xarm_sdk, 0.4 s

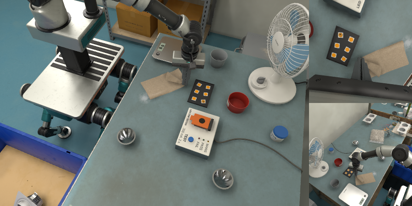R 5 626 30, 0 0 -100, 25 -97 0, 2. Camera 702 757 890, -52 -21 -83, -37 93 -1
arm.set_servo_cartesian([4.7, 626.4, 30.0, -179.9, 0.0, 14.7])
arm.set_gripper_position(12)

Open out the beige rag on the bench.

arm.set_servo_cartesian([13.7, 626.6, 27.9, -179.9, 0.0, 11.5])
arm.set_gripper_position(0)
